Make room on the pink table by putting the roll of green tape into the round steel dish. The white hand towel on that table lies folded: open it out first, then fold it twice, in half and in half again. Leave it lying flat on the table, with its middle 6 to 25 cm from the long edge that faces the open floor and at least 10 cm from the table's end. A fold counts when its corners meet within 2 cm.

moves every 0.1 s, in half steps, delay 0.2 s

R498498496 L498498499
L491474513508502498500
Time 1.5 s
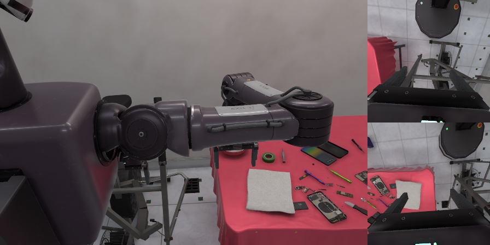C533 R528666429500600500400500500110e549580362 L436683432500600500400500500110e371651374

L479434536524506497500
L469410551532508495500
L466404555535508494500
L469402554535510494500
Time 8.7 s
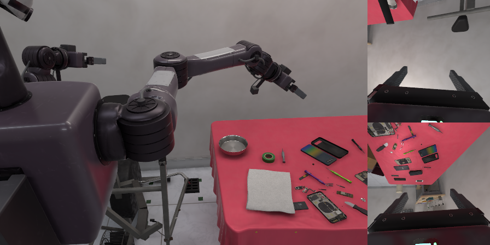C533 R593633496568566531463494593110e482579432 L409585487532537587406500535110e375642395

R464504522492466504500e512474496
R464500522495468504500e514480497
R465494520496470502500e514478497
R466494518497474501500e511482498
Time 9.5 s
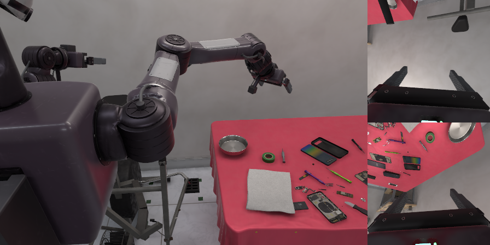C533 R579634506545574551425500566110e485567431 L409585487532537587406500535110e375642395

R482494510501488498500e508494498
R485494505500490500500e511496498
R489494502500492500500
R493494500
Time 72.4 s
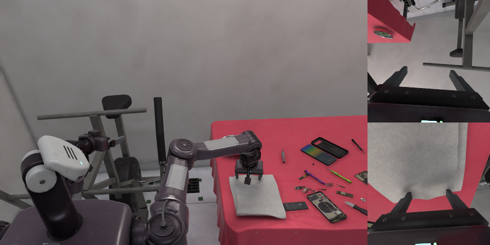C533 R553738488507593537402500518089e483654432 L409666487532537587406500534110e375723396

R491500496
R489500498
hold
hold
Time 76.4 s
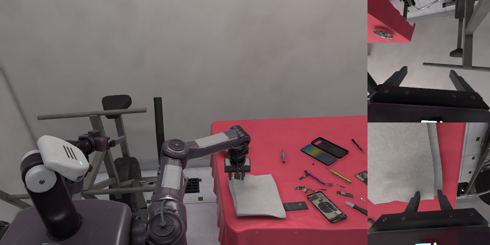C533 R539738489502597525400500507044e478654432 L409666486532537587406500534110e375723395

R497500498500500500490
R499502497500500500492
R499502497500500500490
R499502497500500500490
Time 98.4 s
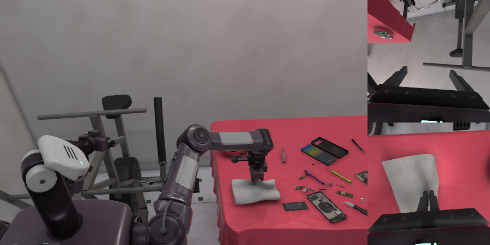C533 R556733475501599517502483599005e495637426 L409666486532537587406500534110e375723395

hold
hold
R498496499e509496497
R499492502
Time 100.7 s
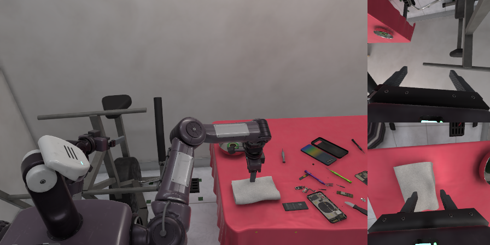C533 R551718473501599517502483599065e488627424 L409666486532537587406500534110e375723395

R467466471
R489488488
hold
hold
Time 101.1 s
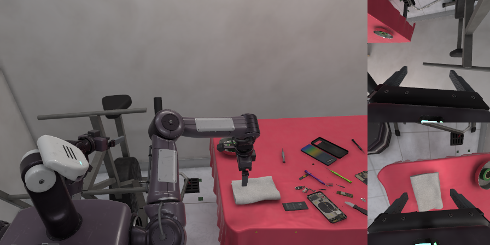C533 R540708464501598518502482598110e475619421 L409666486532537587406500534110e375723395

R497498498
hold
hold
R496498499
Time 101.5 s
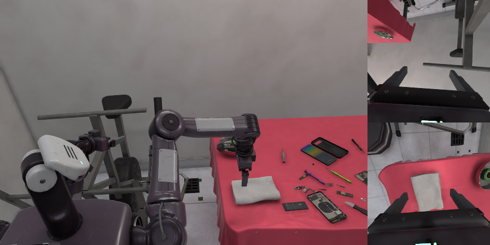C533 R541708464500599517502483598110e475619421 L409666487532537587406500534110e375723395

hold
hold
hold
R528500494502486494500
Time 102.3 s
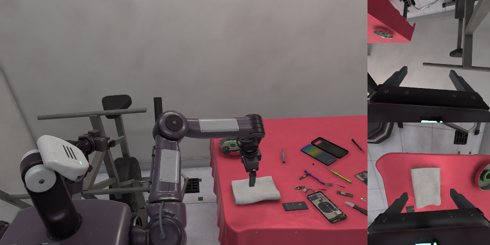C533 R548709464504598519488482598110e478621422 L409666486532537587406500534110e375723395

R567500494505468484500
R568502492507468486500e549516499
R568504492507468486500e551516495
R568504492505468484500e554520495
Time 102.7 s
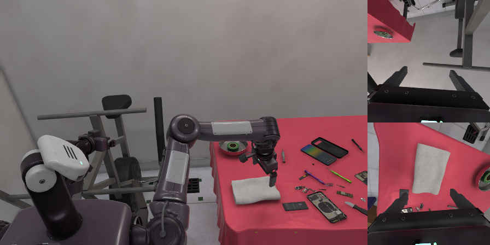C533 R564709462509597524462481590110e487625423 L409666486532537587406500534110e375723395

R567506494505468484500
R567508494505468484500
R568510492505468484500
R566512491505468484500
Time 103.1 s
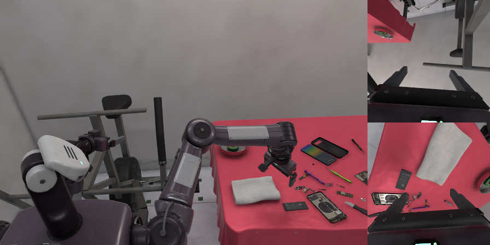C533 R579711461513594531439483577110e499629422 L409666486532537587406500534110e375723395

R565514493505468484500
R567514494505468484500
R567514494506468487500
R565516493506468487500
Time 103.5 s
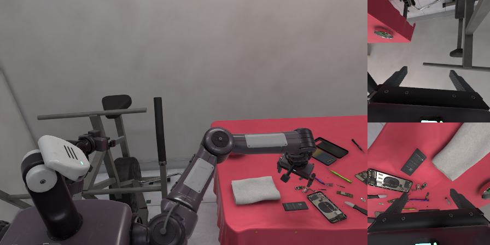C533 R594715460515592537420489559110e512636418 L409666486532537587406500534110e375723395

R563514491507470486500
R552510494506474487500
R541510496504478491500e558540438
R535510497504480491500e562550424
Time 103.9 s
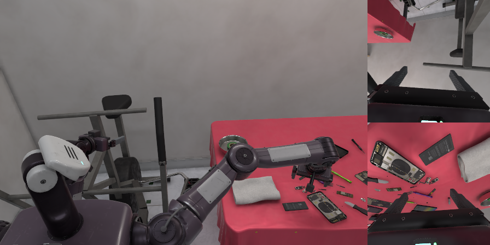C533 R609719458514588545407495538110e528644408 L409666486532537587406500534110e375723395

R528502494503488492500e547550433
hold
R497494498
hold
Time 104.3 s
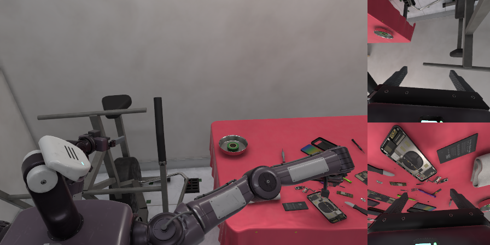C533 R617721457513587547403500526110e540654394 L409666486532537587406500534110e375723395

hold
hold
hold
R494498494
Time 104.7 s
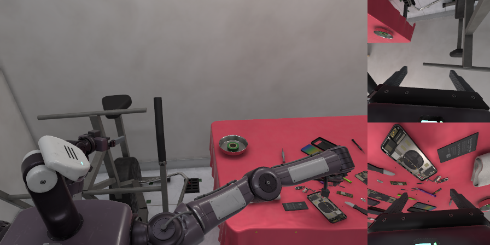C533 R617720458513587547404500526110e540654393 L409666487532537587406500534110e375723395

hold
hold
hold
hold
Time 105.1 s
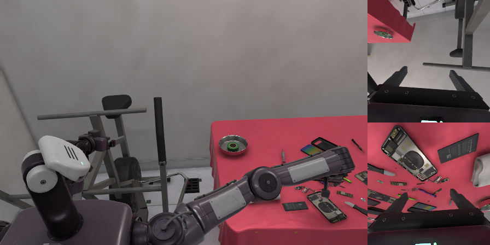C533 R617720457513587548404500526110e540654393 L409666486532537587406500534110e375723395

hold
hold
hold
hold
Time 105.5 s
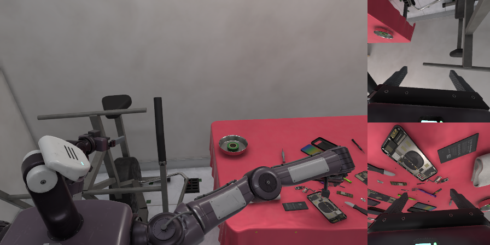C533 R617720457513587548404500526110e540654393 L409666486532537587406500534110e375723395

hold
hold
hold
hold
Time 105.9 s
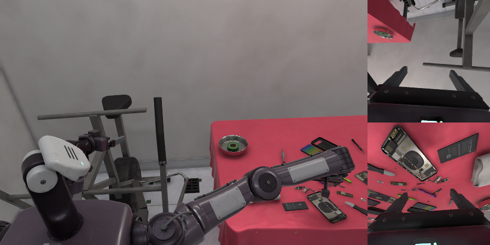C533 R617720457513587548404500526110e540654393 L409666486532537587406500534110e375723395

done
